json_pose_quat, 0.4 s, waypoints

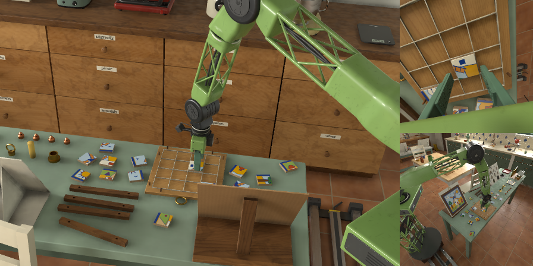R 868 94 37, 0 0 -100, 66 -75 0, 59. Base. Camera -262 1064 1262, 61 -52 -59, -62 -78 5
{"arm": {"position": [0.868, 0.094, 0.037], "rotation": [0.002, 0.936, 0.353, 0.001], "gripper": 0.059}, "base": [0.000, 0.000, 0.000]}

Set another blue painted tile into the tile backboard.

{"arm": {"position": [0.802, 0.037, 0.045], "rotation": [0.001, 0.994, 0.109, -0.002]}}
